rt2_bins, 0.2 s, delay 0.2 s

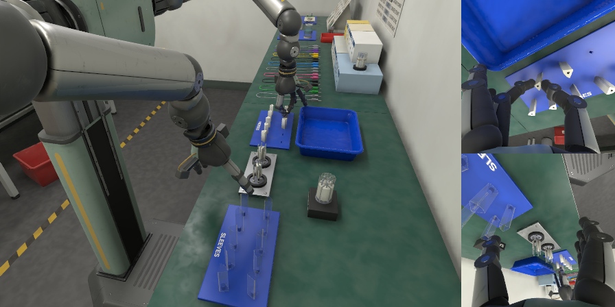R 398 -132 104, 17 33 -93, -89 46 0, 126, tips 0 -75 145, 23 74 147, 0 74 147, -23 74 147. L 511 337 53, 5 7 -100, -54 -84 -8, 7, tips 0 13 144, 23 -87 141, 0 -12 146, -23 -82 143. Base. Camera 560 -671 568, -21 79 -58, 97 24 -3

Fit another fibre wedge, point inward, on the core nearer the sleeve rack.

0 128 128 128 128 128 128 0 128 128 128 128 128 128 128 128 128 128 128 128 127 129 141 128 128 128 255 128 128 128 128 129 129 128 128 128 128 130 128 128 128 128
